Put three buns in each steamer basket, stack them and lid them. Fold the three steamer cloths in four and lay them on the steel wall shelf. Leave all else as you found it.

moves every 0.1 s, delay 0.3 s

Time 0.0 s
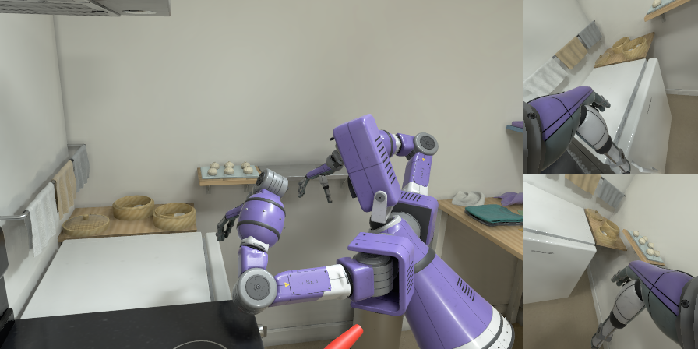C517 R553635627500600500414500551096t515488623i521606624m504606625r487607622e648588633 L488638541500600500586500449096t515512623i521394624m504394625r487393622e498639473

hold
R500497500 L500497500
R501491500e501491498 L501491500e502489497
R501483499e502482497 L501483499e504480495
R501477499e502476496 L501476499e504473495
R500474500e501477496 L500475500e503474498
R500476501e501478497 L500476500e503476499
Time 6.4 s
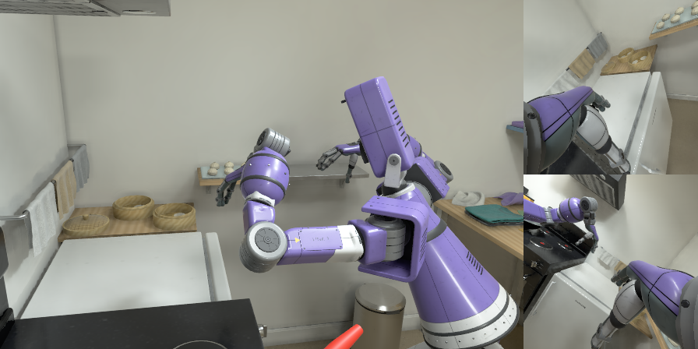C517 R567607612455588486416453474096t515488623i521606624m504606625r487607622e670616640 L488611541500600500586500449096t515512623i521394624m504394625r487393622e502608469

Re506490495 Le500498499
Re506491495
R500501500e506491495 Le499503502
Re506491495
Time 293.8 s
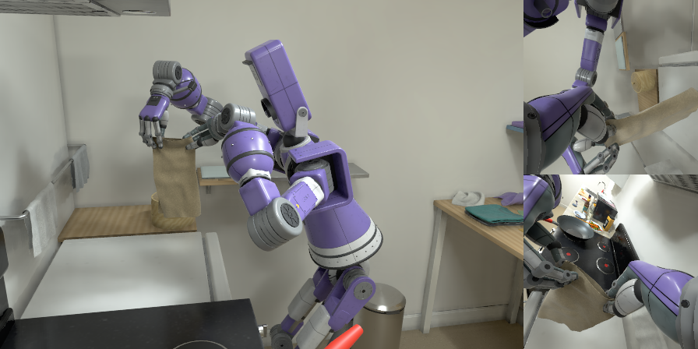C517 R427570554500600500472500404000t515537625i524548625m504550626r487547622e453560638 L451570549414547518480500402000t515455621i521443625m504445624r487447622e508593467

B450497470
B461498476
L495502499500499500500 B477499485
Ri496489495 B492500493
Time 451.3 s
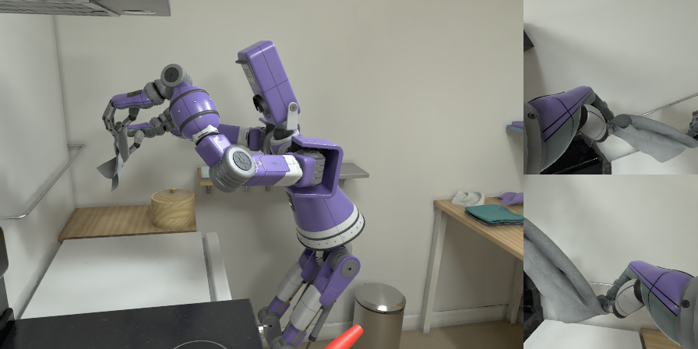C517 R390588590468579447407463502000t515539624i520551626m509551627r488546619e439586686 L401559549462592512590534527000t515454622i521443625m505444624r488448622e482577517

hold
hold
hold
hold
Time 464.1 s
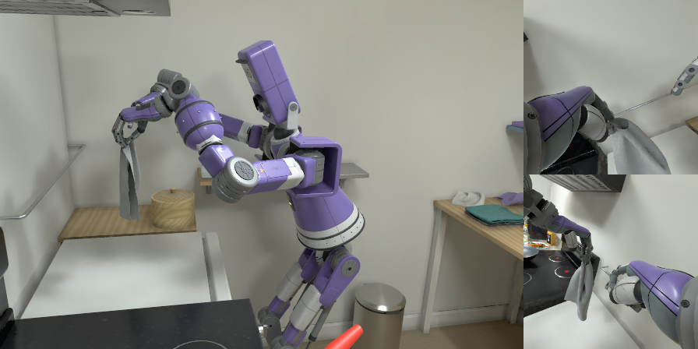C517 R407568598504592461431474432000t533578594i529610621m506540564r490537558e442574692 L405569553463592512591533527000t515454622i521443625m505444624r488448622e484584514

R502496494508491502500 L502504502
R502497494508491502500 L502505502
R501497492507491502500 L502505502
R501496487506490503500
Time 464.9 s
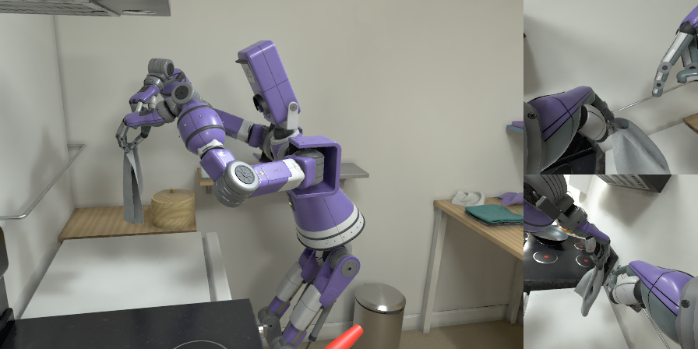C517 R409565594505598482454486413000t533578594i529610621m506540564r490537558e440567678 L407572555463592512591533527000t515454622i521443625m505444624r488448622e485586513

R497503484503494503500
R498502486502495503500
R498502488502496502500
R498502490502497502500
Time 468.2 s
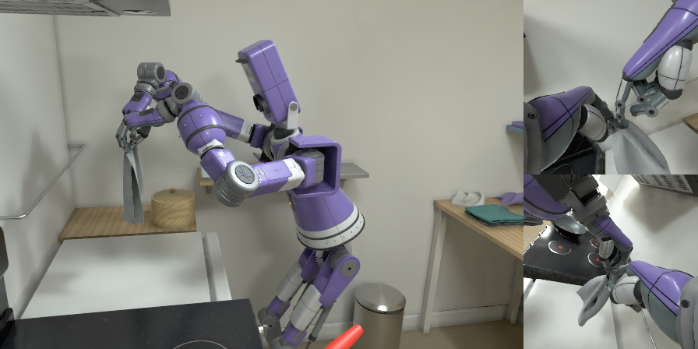C517 R408571577498600493472493404000t533578594i529610621m506540564r490537558e440565660 L407572555463592512591533527000t515454622i521443625m505444624r488448622e485586513

R497505501
R496505501
R497505501
R498505501
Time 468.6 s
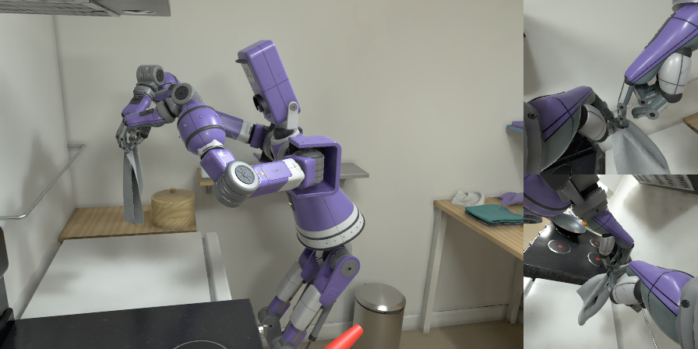C517 R407573577498600493472493404000t533578594i529610621m506540564r490537558e439566661 L407573555463592512591533527000t515454622i521443625m505444624r488448622e485586513

R499505501
R499505501
R499506501
R499505502
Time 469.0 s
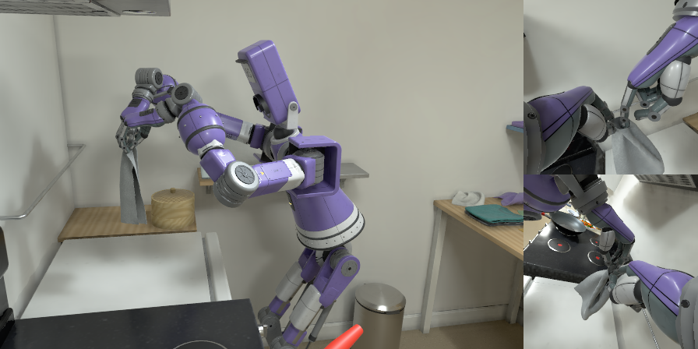C517 R406575578498600493472493404000t533578594i529610621m506540564r490537558e439567661 L407573555463592512591533527000t515454622i521443625m505444624r488448622e485586513

R500504502
hold
R500500500
hold
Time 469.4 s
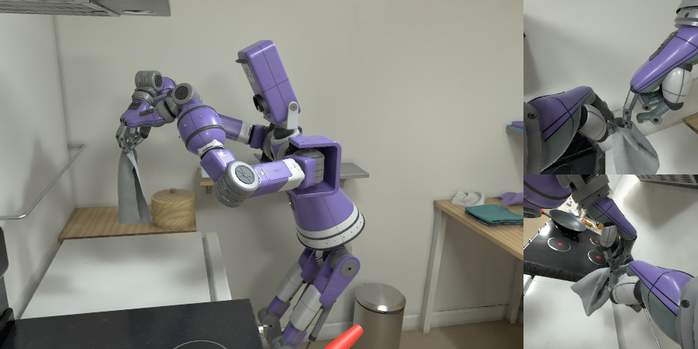C517 R406577578498600493472493404000t533578594i529610621m506540564r490537558e438569662 L407573555463592512591533527000t515454622i521443625m505444624r488448622e485586513

hold
hold
hold
hold
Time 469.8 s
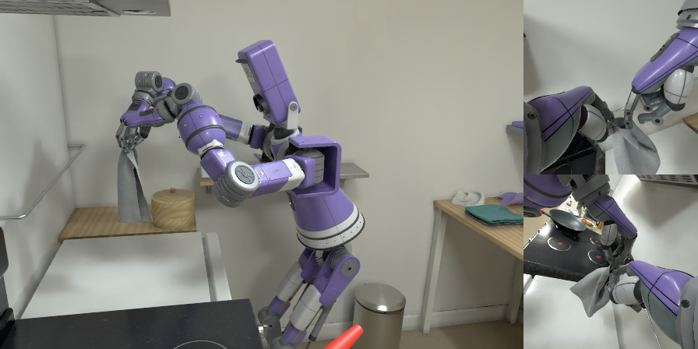C517 R406578579498600493472493404000t533578594i529610621m506540564r490537558e438569663 L407573555463592512591533527000t515454622i521443625m505444624r488448622e485586513

hold
hold
hold
hold
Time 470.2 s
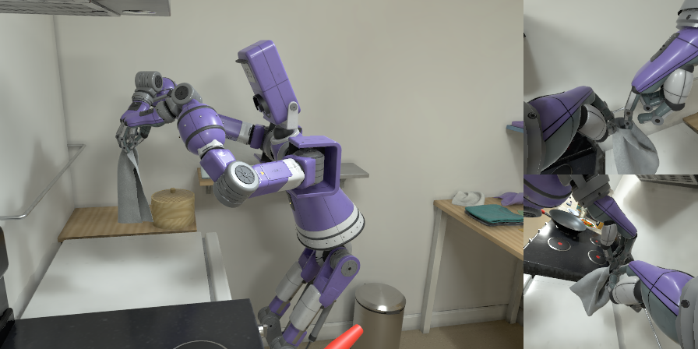C517 R406578579498600493472493404000t533578594i529610621m506540564r490537558e438569663 L407573555463592512591533527000t515454622i521443625m505444624r488448622e485586513

hold
hold
hold
hold
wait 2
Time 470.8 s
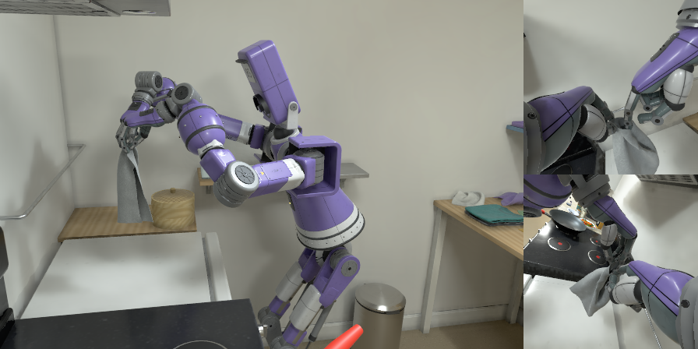C517 R406578578498600493472493404000t533578594i529610621m506540564r490537558e438569663 L407573555463592512591533527000t515454622i521443625m505444624r488448622e485586513

hold
hold
hold
hold
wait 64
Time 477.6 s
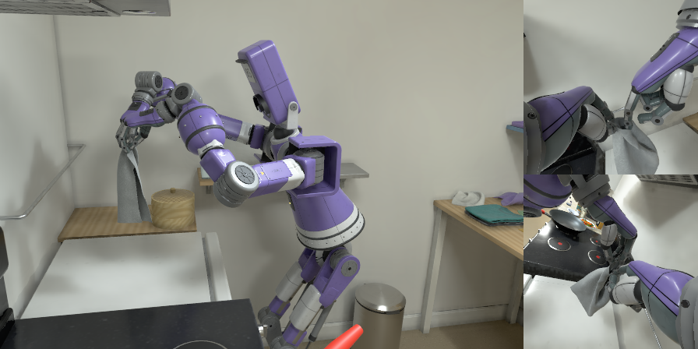C517 R406578578498600493472493404000t533578594i529610621m506540564r490537558e438569663 L407573555463592512591533527000t515454622i521443625m505444624r488448622e485586513

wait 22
R500502502
R499504504
R498505506
R498505506
R498504506
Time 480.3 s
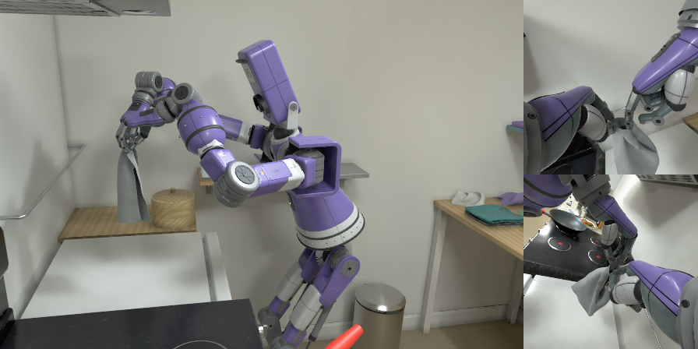C517 R406578579498600493472493404000t533578594i529610621m506540564r490537558e438569663 L407573555463592512591533527000t515454622i521443625m505444624r488448622e485586513

R498504505
R498504506
R499504506
R499503507
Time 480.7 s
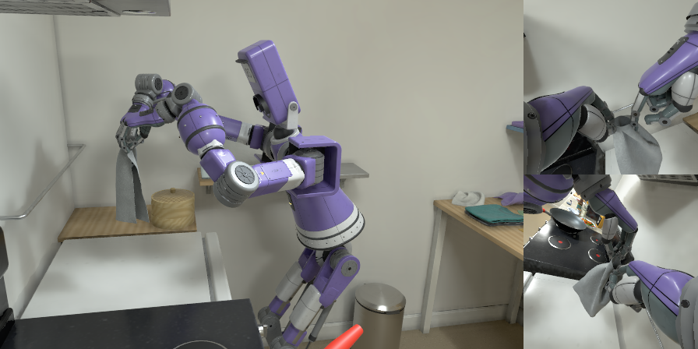C517 R405580581498600493472493404000t533578594i529610621m506540564r490537558e438571665 L407573555463592512591533527000t515454622i521443625m505444624r488448622e485586513

R499503507
R498504507
R499504506
R499503505
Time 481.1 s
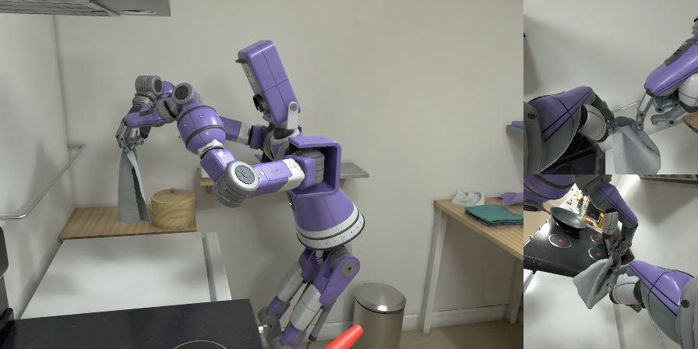C517 R404582584498600493472493404000t533578594i529610621m506540564r490537558e438572668 L407573555463592512591533527000t515454622i521443625m505444624r488448622e485586513

R499501503
hold
hold
hold
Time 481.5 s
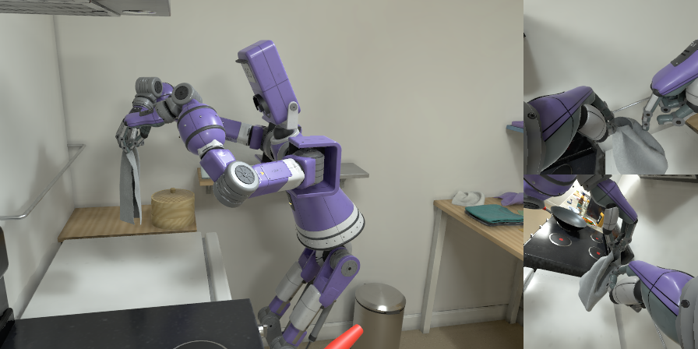C517 R403583586498600493472493404000t533578594i529610621m506540564r490537558e437574670 L407573555463592512591533527000t515454622i521443625m505444624r488448622e485586513

hold
hold
hold
hold
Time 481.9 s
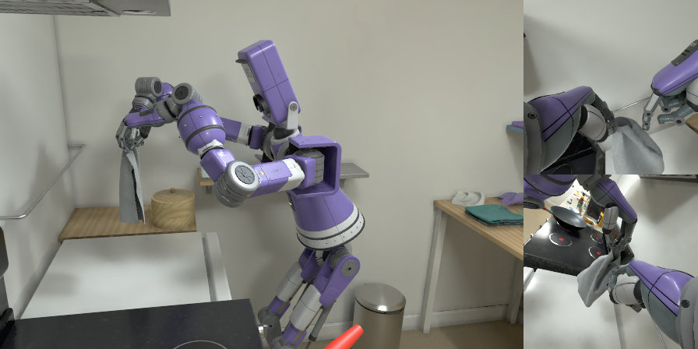C517 R403583586498600493472493404000t533578594i529610621m506540564r490537558e437574670 L407573555463592512591533527000t515454622i521443625m505444624r488448622e485586513

hold
hold
hold
hold
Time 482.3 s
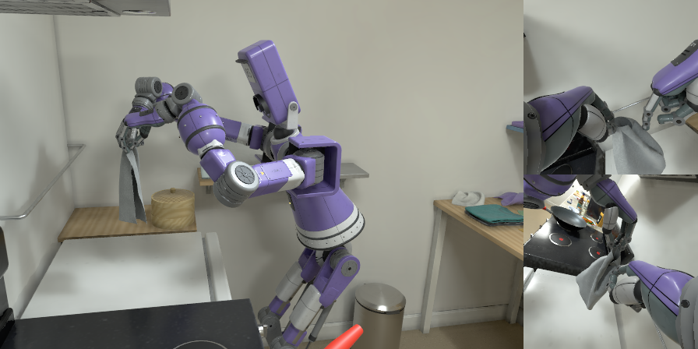C517 R403583586498600493472493404000t533578594i529610621m506540564r490537558e437574670 L407573555463592512591533527000t515454622i521443625m505444624r488448622e485586513

hold
hold
hold
hold
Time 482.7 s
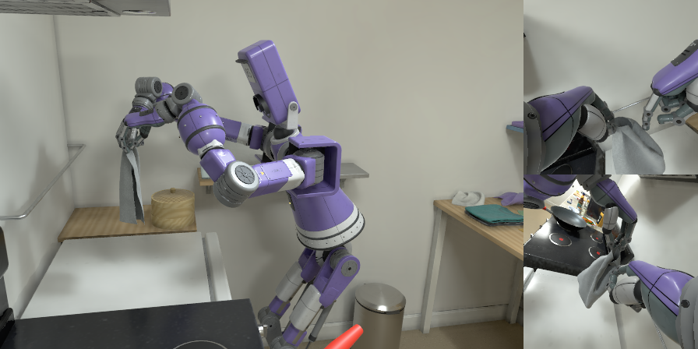C517 R403583586498600493472493404000t533578594i529610621m506540564r490537558e437574670 L407573555463592512591533527000t515454622i521443625m505444624r488448622e485586513

hold
hold
hold
hold
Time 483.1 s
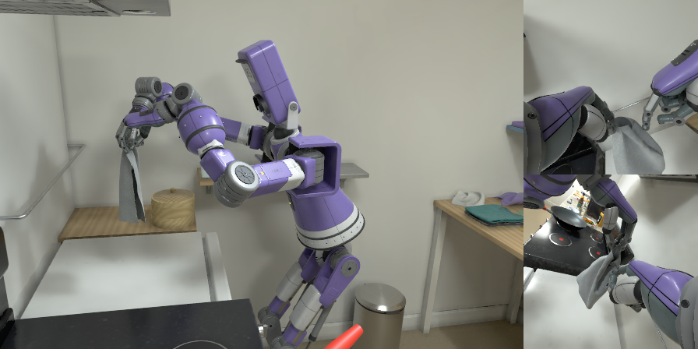C517 R403583586498600493472493404000t533578594i529610621m506540564r490537558e437574670 L407573555463592512591533527000t515454622i521443625m505444624r488448622e485586513

hold
hold
hold
hold
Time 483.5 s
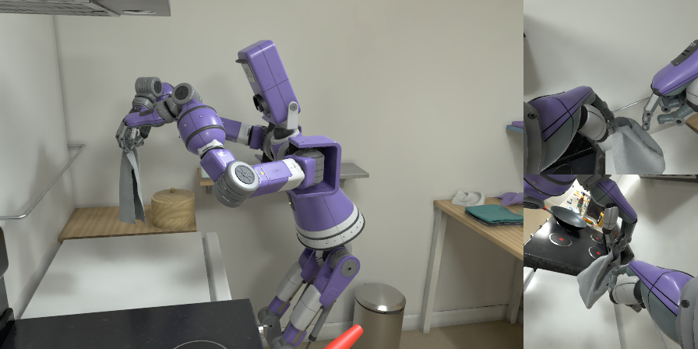C517 R403583586498600493472493404000t533578594i529610621m506540564r490537558e437574670 L407573555463592512591533527000t515454622i521443625m505444624r488448622e485586513

hold
hold
hold
hold
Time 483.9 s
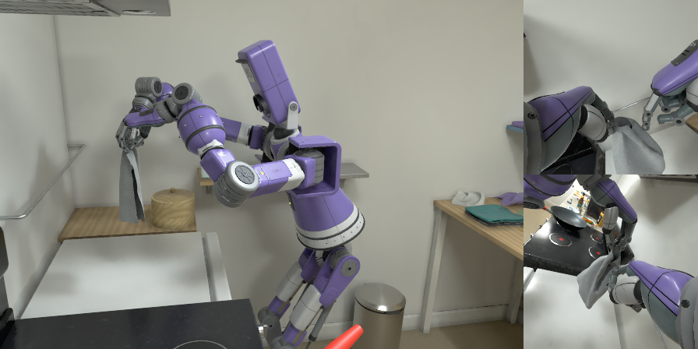C517 R403583586498600493472493404000t533578594i529610621m506540564r490537558e437574670 L407573555463592512591533527000t515454622i521443625m505444624r488448622e485586513

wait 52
B498504499
B495509499
R501500499 B491515498
B488520498
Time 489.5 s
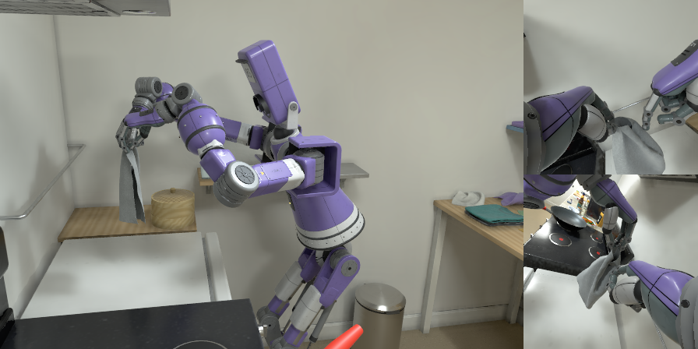C517 R403583586498600493472493404000t533578594i529610621m506540564r490537558e437574670 L407573555463592512591533527000t515454622i521443625m505444624r488448622e485586513

B486526497
B484530496
B482534496
B480535496
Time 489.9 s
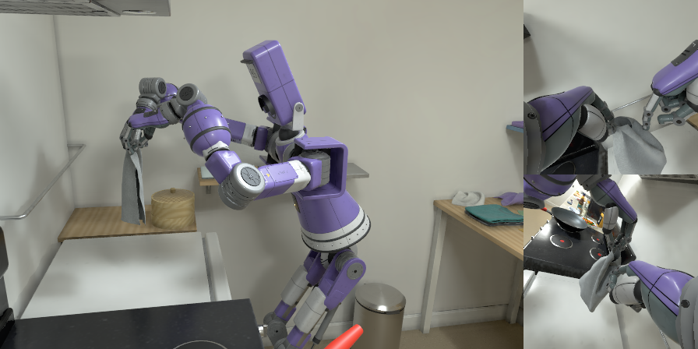C517 R408583582498600493472493404000t533578594i529610621m506540564r490537558e442574666 L412573551463592512591533526000t515454622i521443625m505444624r488448622e489586509

B479537496
B479538495
B480537495
B481536496
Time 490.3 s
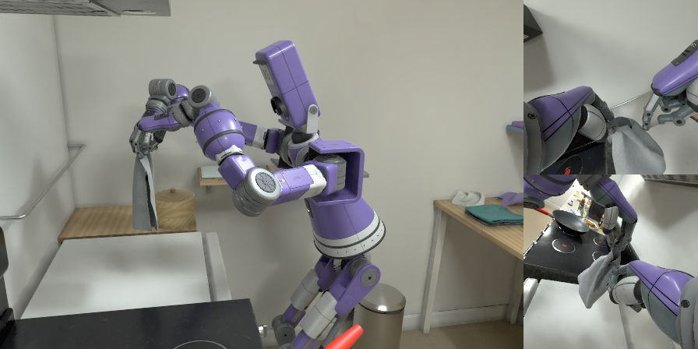C517 R419583572498600493470493405000t533578594i529610621m506540564r490537558e453574656 L422573540463592513591533525000t515454622i521443625m505444624r488448622e498586498

B482533496
B484530496
B486526497
B488521498
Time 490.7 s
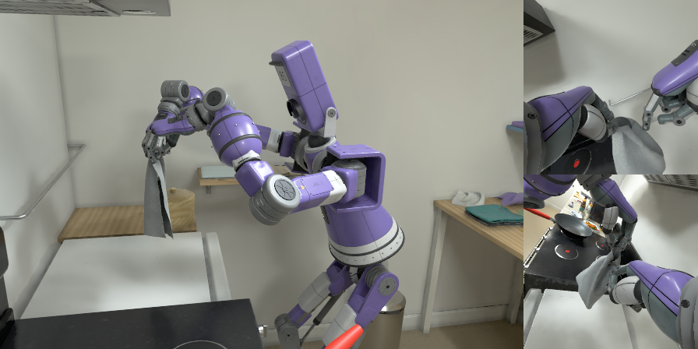C517 R430583560498600493469493405000t533578594i529610621m506540564r490537558e465574644 L433573529463592513591533524000t515454622i521443625m505444624r488448622e509586486

B491515498
B495509498
hold
hold
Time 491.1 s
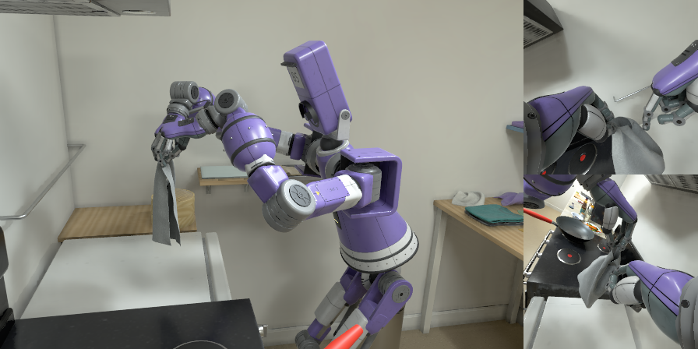C517 R438583552498600493468493405000t533578594i529610621m506540564r490537558e476574635 L441573520463592514592533523000t515454622i521443625m505444624r488448622e517586475

hold
hold
hold
hold
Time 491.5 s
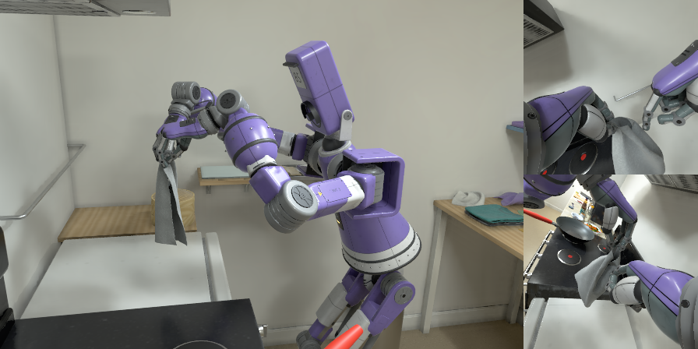C517 R438583552498600493468493405000t533578594i529610621m506540564r490537558e476574634 L441573521464592514592533523000t515454622i521443625m505444624r488448622e517586475

hold
hold
hold
hold
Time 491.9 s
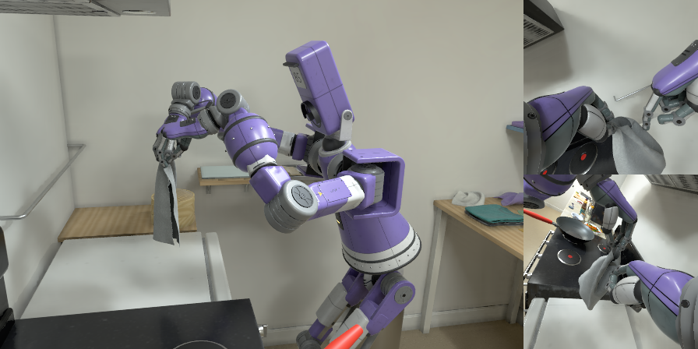C517 R438583552498600493468493405000t533578594i529610621m506540564r490537558e476574634 L441573520463592514592533523000t515454622i521443625m505444624r488448622e517586475

hold
hold
hold
hold
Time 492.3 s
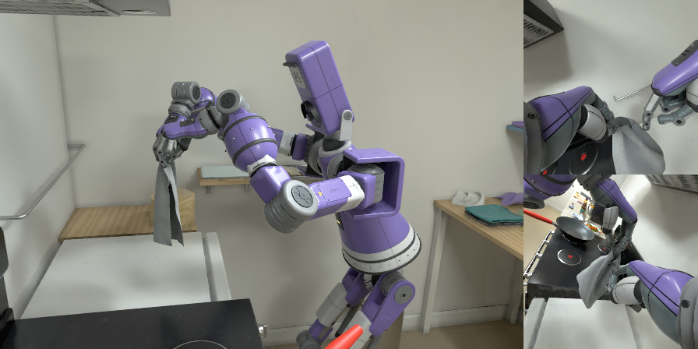C517 R439583552498600493468493405000t533578594i529610621m506540564r490537558e476574634 L441573520463592514592533523000t515454622i521443625m505444624r488448622e517586475

hold
hold
hold
hold
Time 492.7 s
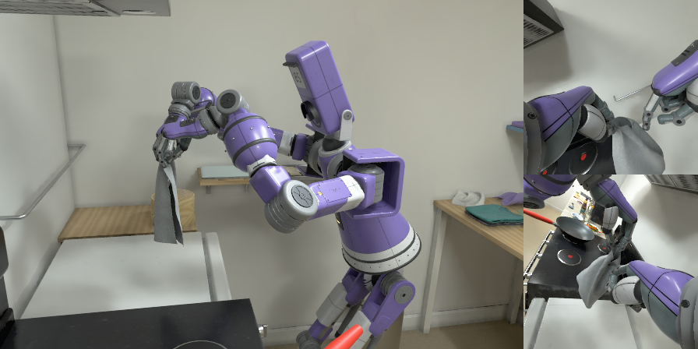C517 R438583552498600493468493405000t533578594i529610621m506540564r490537558e476574634 L441573520463592514592533523000t515454622i521443625m505444624r488448622e517586475

hold
hold
hold
hold
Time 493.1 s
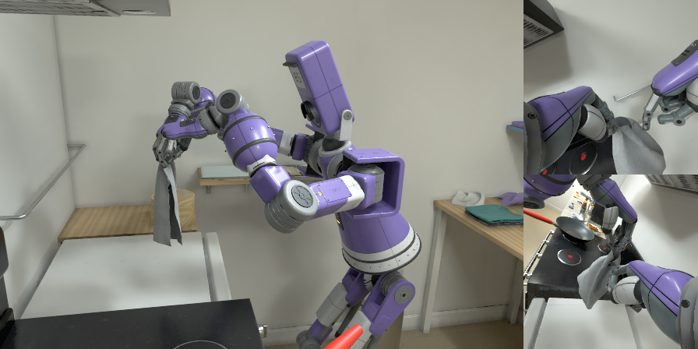C517 R438583552498600493468493405000t533578594i529610621m506540564r490537558e476574634 L441573520463592514592533523000t515454622i521443625m505444624r488448622e517586475

hold
hold
hold
hold
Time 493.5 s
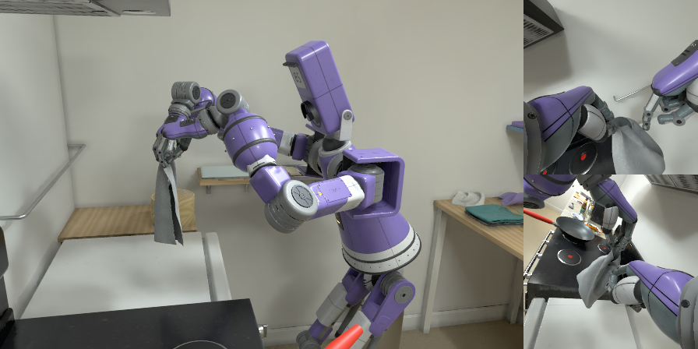C517 R438583552498600493468493405000t533578594i529610621m506540564r490537558e476574634 L441573520463592514592533523000t515454622i521443625m505444624r488448622e517586475

hold
hold
hold
hold
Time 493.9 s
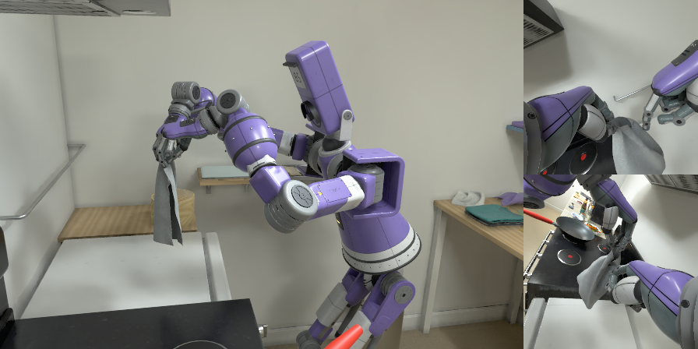C517 R438583552498600493468493405000t533578594i529610621m506540564r490537558e476574634 L441573520463592514592533523000t515454622i521443625m505444624r488448622e517586475

hold
hold
hold
hold
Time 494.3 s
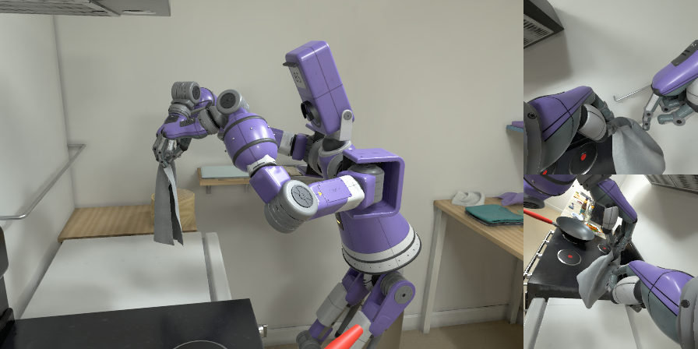C517 R438583552498600493468493405000t533578594i529610621m506540564r490537558e476574634 L441573520463592514592533523000t515454622i521443625m505444624r488448622e517586475

hold
hold
R499500503499501499500
R499500506498503498500 L501499500
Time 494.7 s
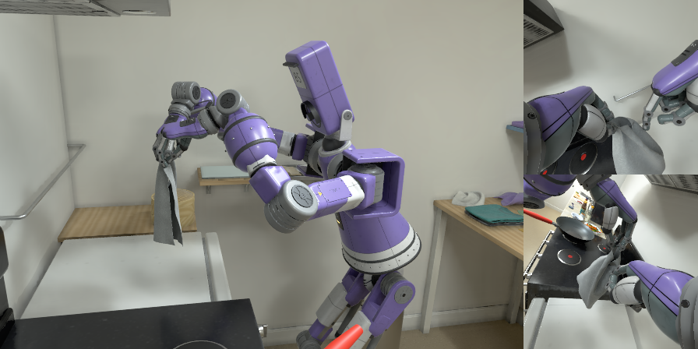C517 R438583552498600493468493405000t533578594i529610621m506540564r490537558e476574634 L441573520463592514592533523000t515454622i521443625m505444624r488448622e517586475

R498500509497504496500 L501498500
R497499512495505495500 L500497500
R496499516494507493500 L499497500
R496500519493508492500 L499497500
R496500519493509491500 L499495501
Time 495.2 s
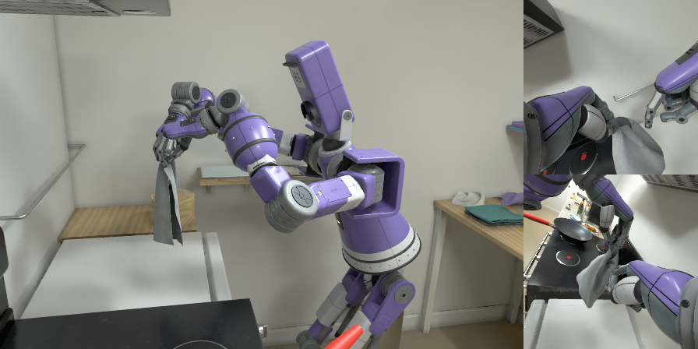C517 R438583554501600491465492407000t533578594i529610621m506540564r490537558e476575636 L441572520463592514592533523000t515454622i521443625m505444624r488448622e517586475

R496501517493509492500 L499493502
R496502514492509493500 L499492503
R497503511491509493500 L499493503
R497502508491509494500 L499493503
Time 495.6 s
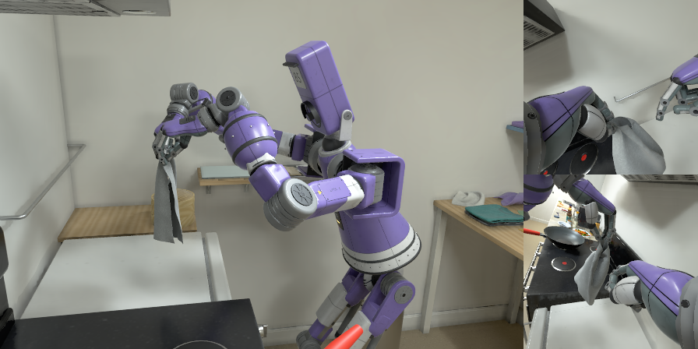C517 R437583560510598481454488412000t533578594i529610621m506540564r490537558e477578643 L441571520463592514592533523000t515454622i521443625m505444624r488448622e517585475

R498502507491509495500 L498493503500499500500
R498503506491509495500 L498493503
R498503506490510495500 L498493504
R498503505490510495500 L499492504
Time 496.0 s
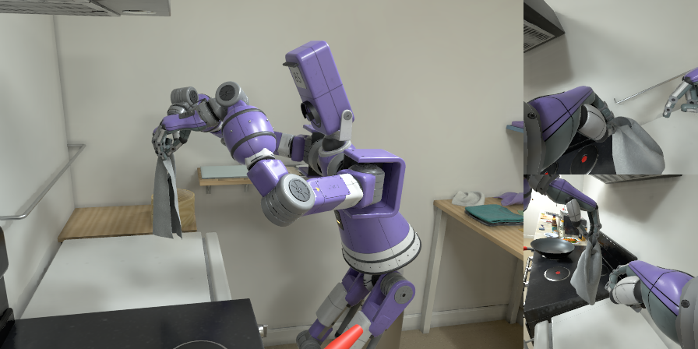C517 R435583565517593468441483421000t533578594i529610621m506540564r490537558e478583650 L440568522464592514592533523000t515454622i521443625m505444624r488448622e515583477

R499503505491509495500e508508517 L499492503
R499503505491509495500 L499492504
R499504506491509495500 L498491504500499501500
R498504507490510495500 L498491505
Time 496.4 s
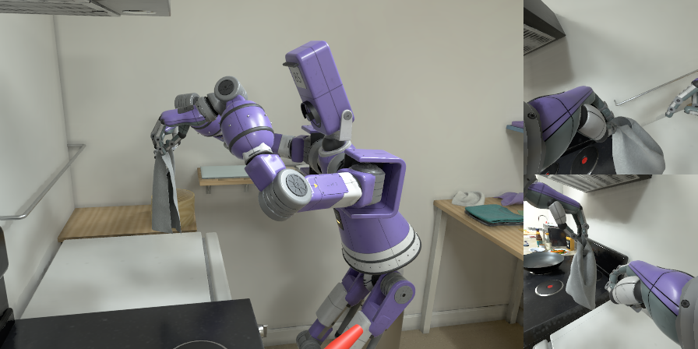C517 R434584567518587454429478432000t533578594i529610621m506540564r490537558e481588656 L439565523463592513591533524000t515454622i521443625m505444624r488448622e514580479

R498504506491510495500 L497492504
R499504505491509495500 L497491504
R499504504491509495500 L498491504
R498504505490509495500 L498491504500499500500
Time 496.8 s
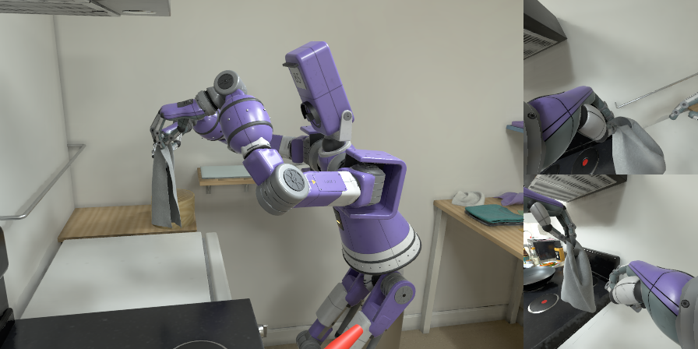C517 R434585568517579441420476445000t533578594i529610621m506540564r490537558e484591663 L439561525463592513591533524000t515454622i521443625m505444624r488448622e512578481

R498504504490510495500 L498491504
R499504505490510495500 L498491504
R499504504491509495500 L498492504
R499504504491509495500 L498491504
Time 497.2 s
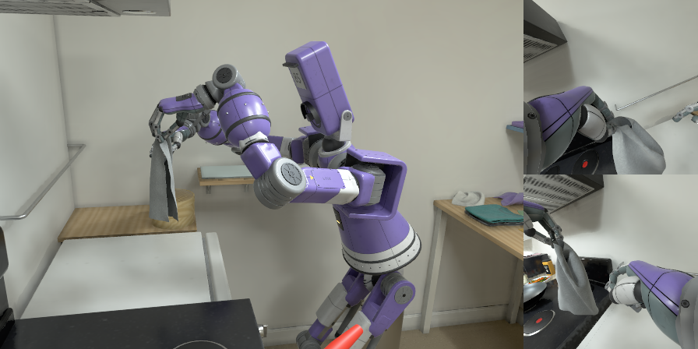C517 R433587570514567427411477462000t533578594i529610621m506540564r490537558e488596669 L437557526463592513591533525000t515454622i521443625m505444624r488448622e511574485

R499504504491509495500 L498491504
R499504505492509496500 L498492504500499500500
R499503504492508496500 L498493503
R500503503494506497500 L499494502
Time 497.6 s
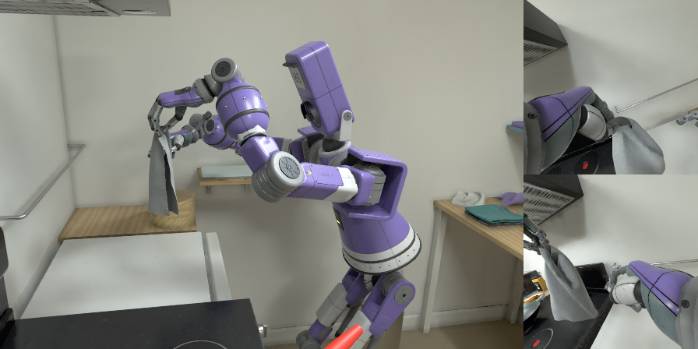C517 R432588571509558419405480475000t533578594i529610621m506540564r490537558e490598672 L437554528463592513591533525000t515454622i521443625m505444624r488448622e510572487

R500502502495505498500 L499496501
R499501502496504498500 L499497501
R500501501497503498500 L499497501
R500501501
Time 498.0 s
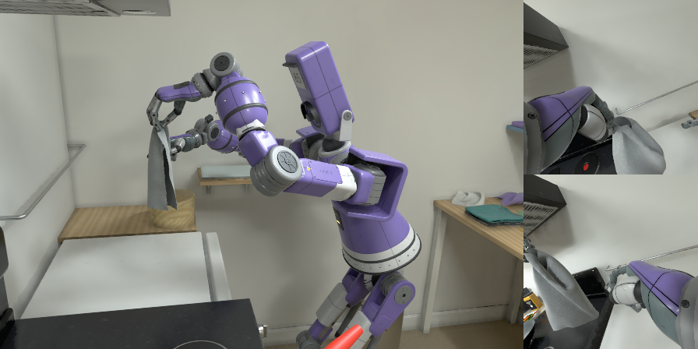C517 R432589573502549413402483488000t533578594i529610621m506540564r490537558e493600675 L436551529463592512591533526000t515454622i521443625m505444624r488448622e509570489

hold
hold
hold
hold
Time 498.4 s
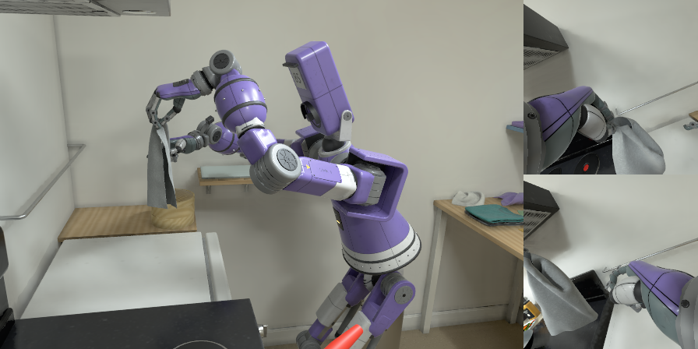C517 R431589573499545411401485493000t533578594i529610621m506540564r490537558e494601676 L436550529463592512591533526000t515454622i521443625m505444624r488448622e509569490

hold
hold
Rt500498502i499500500
Rt498484515i497499501m500498511r500499505
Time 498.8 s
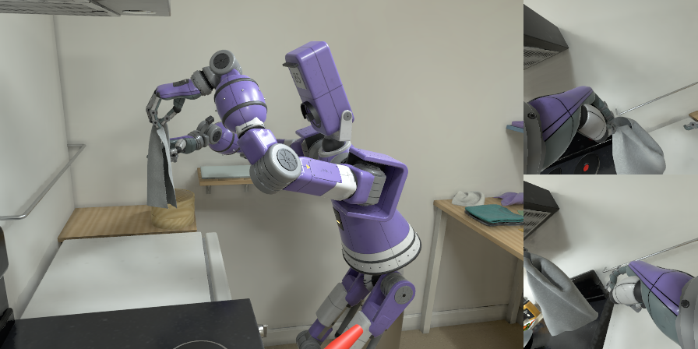C517 R431589573499545411401485493000t533578594i529610621m506540564r490537558e494601676 L436550529463592513591533526000t515454622i521443625m505444624r488448622e509569490

Rt493453531i495497502m499510540r499499529
Rt488426528i494495503m499541557r498521555
Rt486429514i495496502m498565546r498556556
Rt488453499i497498501m499556521r498569533
